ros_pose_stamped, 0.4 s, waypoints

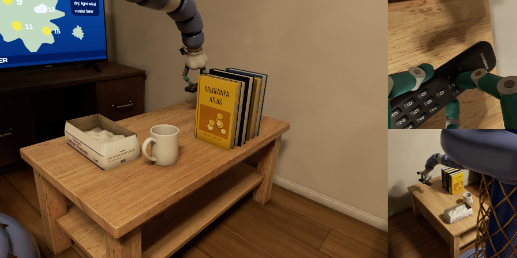R 998 -47 126, 42 13 -90, 70 -68 22, 37, tips 0 -33 146, 12 7 141, -28 17 147. Camera 79 -783 401, 72 58 -38, 65 -76 5
pose: {position: {x: 0.9976, y: -0.0475, z: 0.1263}, orientation: {x: 0.889, y: 0.399, z: 0.223, w: 0.026}}
gripper: {position: 0.0365}
thumb: {thumb_x: 0.0000, thumb_y: -0.0325, thumb_z: 0.1463}
index: {index_x: 0.0121, index_y: 0.0069, index_z: 0.1408}
middle: {middle_x: -0.0278, middle_y: 0.0166, middle_z: 0.1468}

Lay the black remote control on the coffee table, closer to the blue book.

pose: {position: {x: 0.9975, y: -0.0473, z: 0.0770}, orientation: {x: 0.889, y: 0.399, z: 0.223, w: 0.026}}
gripper: {position: 0.0214}
thumb: {thumb_x: 0.0000, thumb_y: -0.0202, thumb_z: 0.1427}
middle: {middle_x: -0.0140, middle_y: 0.0003, middle_z: 0.1398}
